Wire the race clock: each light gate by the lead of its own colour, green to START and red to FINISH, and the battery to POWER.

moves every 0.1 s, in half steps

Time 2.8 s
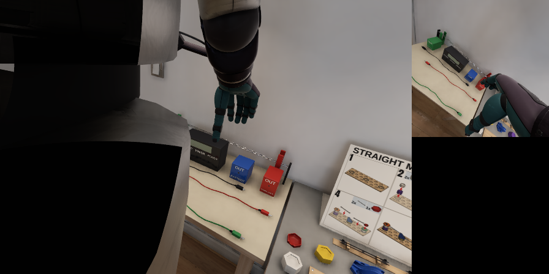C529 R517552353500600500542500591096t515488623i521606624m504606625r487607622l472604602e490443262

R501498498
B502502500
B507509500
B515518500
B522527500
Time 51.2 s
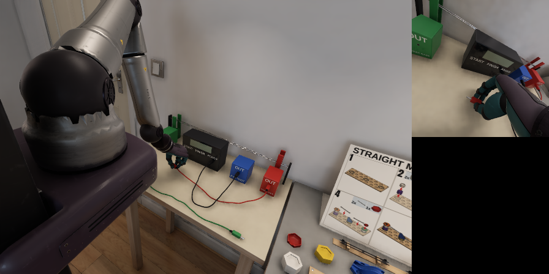C529 R482635422495600507583500556007t515535624i524556626m506558625r490540559l479540554e445500406

R522474490500570500500
R521482493500562500500
R517490494500548500500i497486494r499501498l500501498e383532478
R515496492500540500500e358562470
R515500492500536500500e315616445
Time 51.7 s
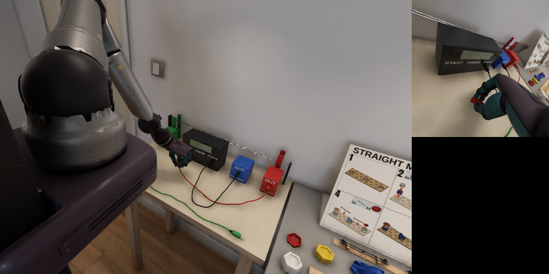C529 R486633420498600508598501518007t515535624i524556626m506558625r490542556l478541551e423502401

R516498496500540500500r500502499e295670415
R517494502502546500500
R522490499501556498500
R530494495500566498500
R532500498500570498500e500592490
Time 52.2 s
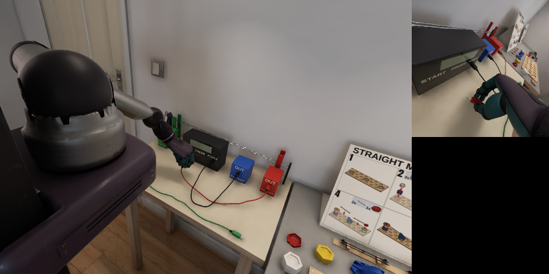C529 R490632421501600509597501478007t515535624i524556626m506558625r490543556l478541551e393534387

R534504504500572498500e526572512
R534504514500564498500e542552527
R536504528500542500500e550532535
R533502535e545520532
R523502527
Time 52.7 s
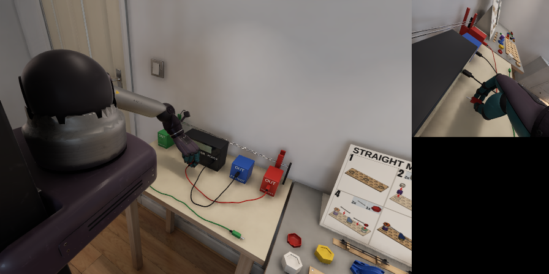C529 R498633426505600507584500445007t514535624i524556626m506558625r490543556l478541551e401546392

R512500516
hold
Rt505524491i497485494
hold
hold
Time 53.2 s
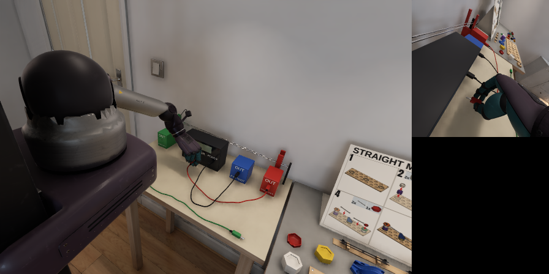C529 R499633427505600507584500446007t515535624i525555626m507558625r490543556l478541551e403546394

R508500508500506500500
R513498519498510500500
R517498527498510500500
R515498527499508502500
R514498521
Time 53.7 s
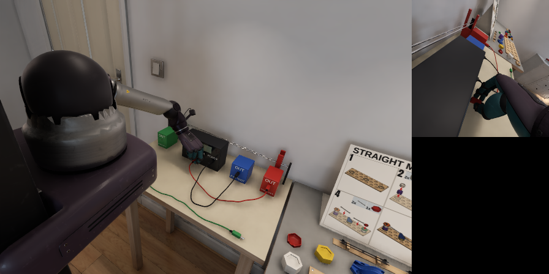C529 R501633432504600506580500441007t515535624i525555626m507558625r490543556l478541551e408547396

R511498518
R510500514502502500500
R509500512
R509498512503500497500
R508498515505500497500t505524490i495485493
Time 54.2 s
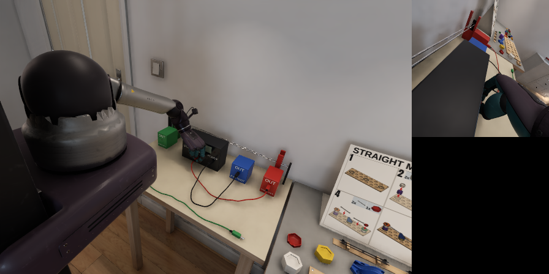C529 R504633435505600507580500440007t515535624i525555626m507558625r490543556l478541551e411548398

R508498516505498497500
R508498516506500499500
R509496518
R509498520
R508498516
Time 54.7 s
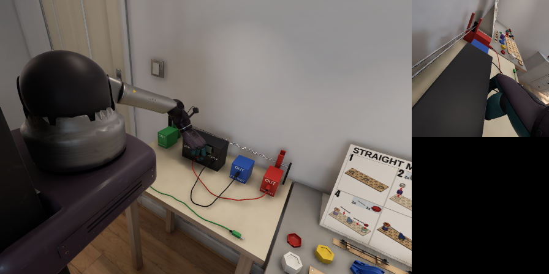C529 R505633438506599509579500439006t513535624i522555625m506558624r490543556l478541551e413548399

hold
R501498504
R500498498t509524490m499491496e490506492
R497498495502498500500e487506491
R496500491
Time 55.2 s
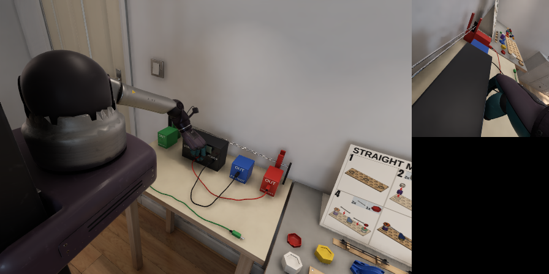C529 R505633438506599510580501440007t514535624i523555625m506558625r490543556l478541551e412549398

hold
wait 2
Rt504519493i498488495m500493497
R499498496t501506498i499496498m500498499
Rt500499500i500501500m500501500
R499492494t500497500i500503500m500503500
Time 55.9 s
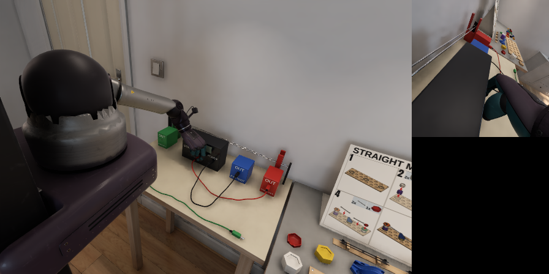C529 R504633437507599510580501440010t515533624i523557626m506559625r490543556l478541551e411549398

R493476487t500495500i500505500m500505500
R484456479500498500500t500491500i500512500m500510500r500498504l500500503
R471444468500484500500t500493500i500510500m500507500l500499503
R456444457500466500500t500497500i500506500r500498507l501498506
R442454451500448500500r500500504l500499504e414442443
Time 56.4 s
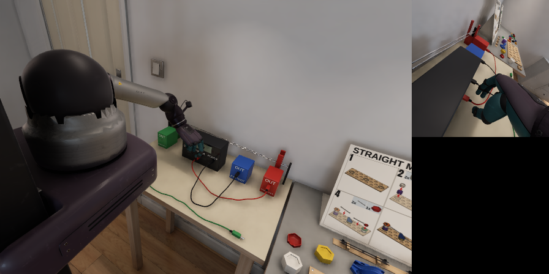C529 R498624432505599511587501451028t515525624i523568626m506568625r490541561l478540555e403541394

R434466449498436500500i501499500r500500502l500500503e414436435
R430482452498430499500r500500502l500500502
R429492456498430499500r500500502
R433500461498436500500
R439502464498442500500r500500502l501500501
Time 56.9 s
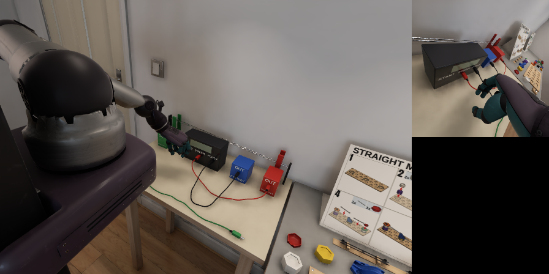C529 R482621422499599511600501500027t515526624i524567626m506568625r490541564l478539558e389523383

R449506461498448499500e579338534
R456502466498456499500e643320559
R461496475500460498500r500499501l500500501e652350555
R459494485502460500500e618406534
R452498483502456500500e579448519
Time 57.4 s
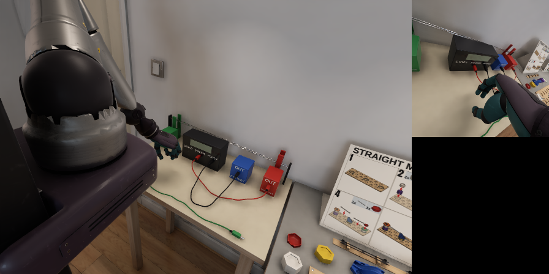C529 R472621416497600509594500533027t515526624i524567626m506568625r490540566l479539560e412491391

R440502476500448500500
R431504470500438502500
R426508467499432502500
R426512467500434502500
R429520470500440500500
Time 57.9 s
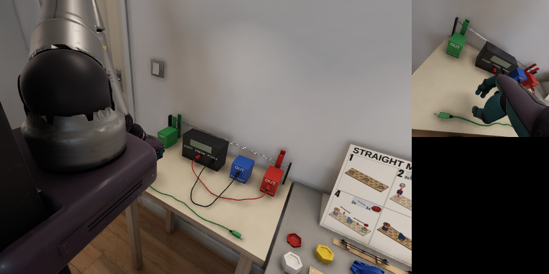C529 R456623410494600506568500573027t515526624i524567626m506568625r490540566l479539560e421487394

R436530475500450500500
R449540486500468500500
R464542495500484502500
R479532499
R492518500
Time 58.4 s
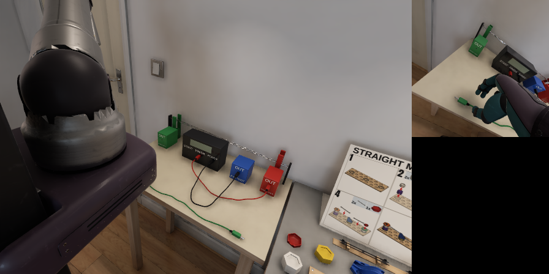C529 R447631408492600505553500585027t515526624i524567626m506568625r490540566l479539560e417496397

R500508498500500500500
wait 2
R501498498
hold
R498504500
R489518507500498500500
R482534511
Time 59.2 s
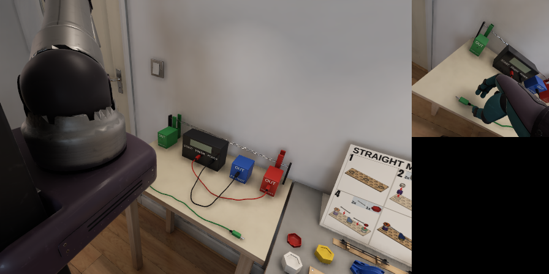C529 R446633409492600504553500585027t515526624i524567626m506568625r490540566l479539560e417499397

R478544512500496500500
R480546511500496500500
R485542508
R493532504t500504501i500494500m500496501
R496518499t500504501
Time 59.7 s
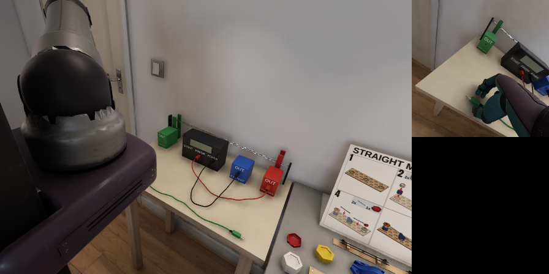C529 R442642411493600504551501586025t515526624i524566626m506567625r490540566l479539560e414508399

Rt500505500i500494500m500496500
R499502496t500507500i500494500m500495500
Rt500506499i500494500m500495500
R501500496t500506499i500494499
Rt500501499i499498499m500496500
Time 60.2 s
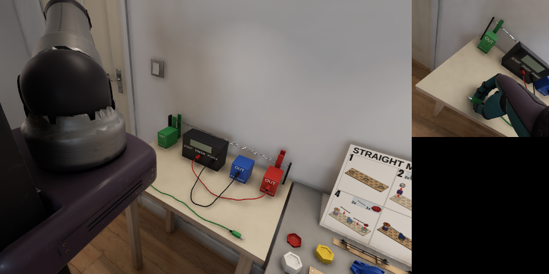C529 R442643412493600504551500586010t515534625i524558626m506560625r490540566l479539560e414508399

Rm500495500
Rt501507498i499495499m500498499r500500499
Rt502518494i498491497m500496497r500500497l500500498
Rt503526490i498487495m499492495l501500497
Rt503525490r500500497
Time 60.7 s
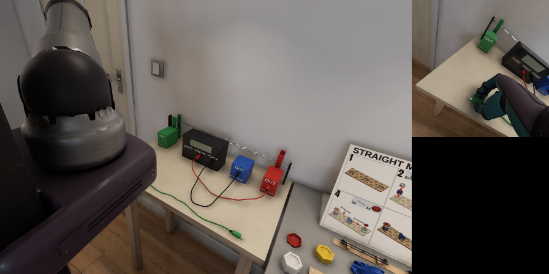C529 R442643412493600504551500586007t514535624i524557626m506559624r490540564l479540558e414509399

Ri497487495m499490496r500500497l501501497
Rr500500497
R496492501r500500497l500500498
R485474508r500500497l500500498
R470456522
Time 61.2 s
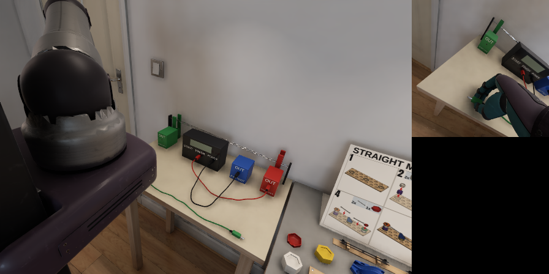C529 R441642412492600504551500586007t514536624i523557626m506559625r490540560l479540554e413507399

R451442541r500501497l500501498
R436444557500506500500
R432458565500520498500
R435474562500534498500r500501499l500501498e388494406
R448486546500536500500e383520404
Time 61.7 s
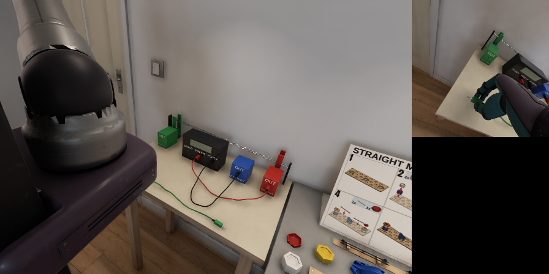C529 R429632424494600504560500580007t514536624i523557626m506559625r490541557l478541552e401496386

R461492533502532501500e408528422
R473494525502528501500t503523491r499501499e455518460
R479496524502528501500
R483500523500530500500
R484500537500544500500
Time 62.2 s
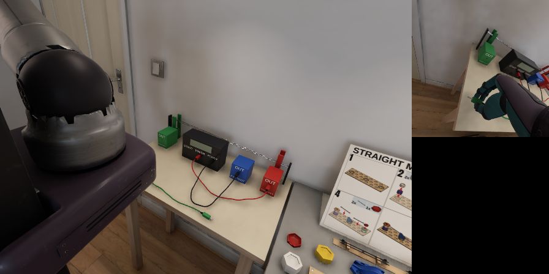C529 R422631431494600507577500564007t514536624i523557626m506559625r490542556l478542551e393498379

R485498553500560500500
R493496564500570500500
R512498565498574500500
R534502555498574500500
R554504542500574502500e560544551
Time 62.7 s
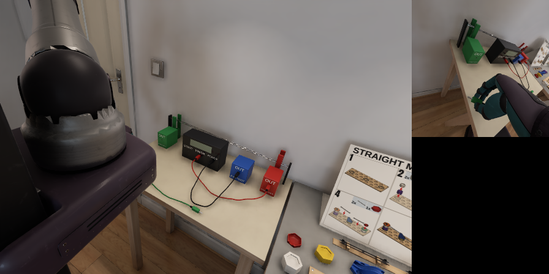C529 R422631445499600509598500519007t514536624i523557626m506559625r490542556l478542551e411501396

R566504527500574502500e554540542
R572504517500574500500e564540542
R574502515500572500500e588540548
R576504514500572500500e604542546
R578502522500564500500e607544539
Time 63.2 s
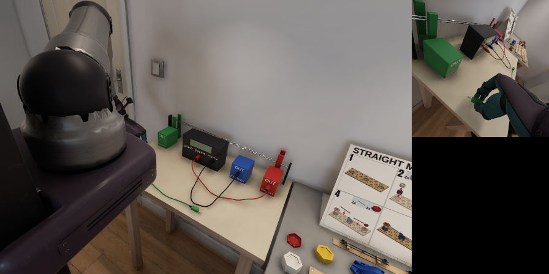C529 R438632450503600508593500463007t514536624i523557626m506559625r490542556l478542551e428510405

R577504528500554500500e590548529
R565504537500534500500
R549504541
R531502532
R517502520
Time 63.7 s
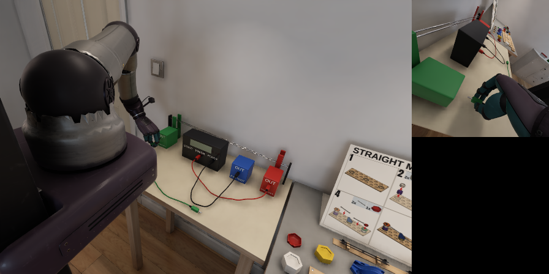C529 R451633458505600507580500440007t514536624i523557626m506559625r490542556l478542551e442519410

hold
hold
hold
hold
R509498510
R516498523
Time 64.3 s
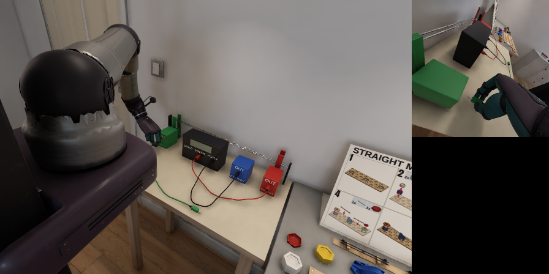C529 R452634460505600507581500441007t514536624i523557626m506559625r490542556l478542551e442521410

R518500524
R515500519
R512500514
R510498514
R510498514
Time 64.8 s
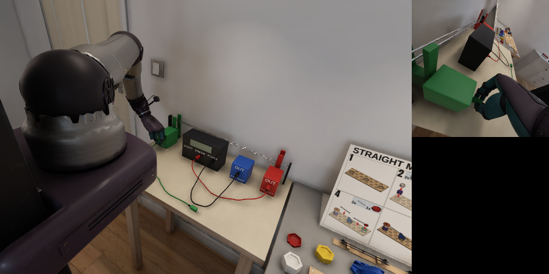C529 R455634465505600507581500441007t513536624i523557626m506559625r490542556l478542551e444525411

R508498515502500500500
R508498516
R509496518504500499500
R511496520
R511496520
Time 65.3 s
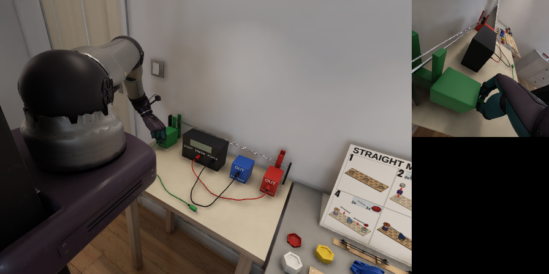C529 R456634468505600507580500440004t511538623i523557626m506558625r490542556l478542551e444528411

R510496514t508519493i498486494m500490495r500501500
R507496511
R503496503
R501498498
R498498492
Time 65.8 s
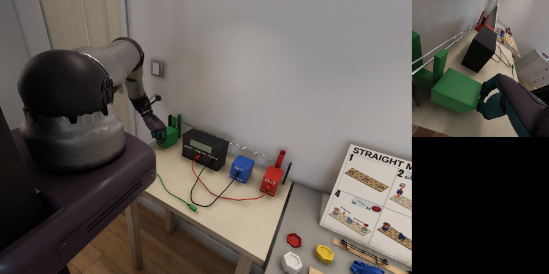C529 R457634468506600507580500440006t511537624i523557626m506558625r490543556l478542551e445528411

R498498490t508521492
R498498490
hold
R498498492
hold
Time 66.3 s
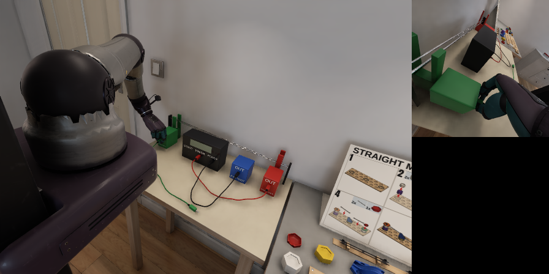C529 R456634467506599508581500441006t513536624i523557626m506559625r490543556l478542551e445526411

hold
R499498494t504511497i499493498m499495498
R499498496t499500500i500499500m500499500
Rt500498500i500502500m500502500
R496494493t500496500i500504500m500504500
